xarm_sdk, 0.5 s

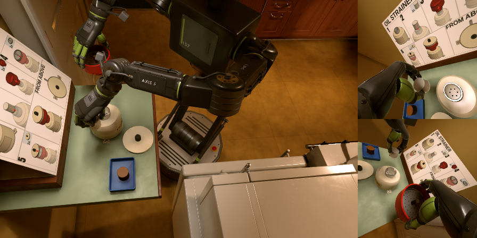R 381 -249 211, -1 0 -100, 100 5 -1, 96, tips 15 -9 124, 21 113 118, 4 112 123, -14 106 122, -28 107 101. L 553 -59 179, 2 0 -100, -95 32 -2, 32, tips 15 -21 124, 24 -69 125, 6 -68 126, -10 -43 56, -22 -42 51. Base. Camera 716 389 879, -44 -30 -85, -66 74 8
right.set_servo_cartesian([380.8, -249.5, 211.1, -179.4, 0.2, 92.7])
right.set_gripper_position(850)
right.move_thumb(15.2, -8.9, 123.6)
right.move_index(21.4, 113.2, 118.4)
right.move_middle(4.1, 111.5, 122.9)
right.move_ring(-13.8, 106.2, 121.6)
right.move_little(-27.9, 106.6, 100.7)
left.set_servo_cartesian([552.9, -59.4, 178.7, -179.1, 0.4, -108.8])
left.set_gripper_position(283)
left.move_thumb(14.9, -21.2, 124.3)
left.move_index(24.3, -68.7, 125.5)
left.move_middle(5.8, -67.6, 125.6)
left.move_ring(-9.8, -42.7, 55.8)
left.move_little(-21.8, -41.5, 51.0)
base.move(0.0, 0.0, 0.0)

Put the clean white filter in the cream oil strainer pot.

right.set_servo_cartesian([380.7, -249.4, 212.2, -179.5, 0.2, 92.7])
right.set_gripper_position(805)
right.move_thumb(13.6, 11.1, 126.6)
right.move_index(19.6, 103.5, 121.5)
right.move_middle(5.2, 100.6, 124.5)
right.move_ring(-13.0, 103.7, 122.3)
right.move_little(-28.1, 107.8, 99.6)
left.set_servo_cartesian([488.9, -103.9, 164.0, -179.3, 0.3, -112.0])
left.set_gripper_position(154)
left.move_thumb(16.1, -39.9, 120.3)
left.move_index(22.4, -58.7, 123.4)
left.move_middle(5.8, -57.6, 122.6)
left.move_ring(-9.9, -43.1, 55.6)
left.move_little(-21.3, -41.1, 51.8)
base.move(-0.2, 0.1, 0.0)
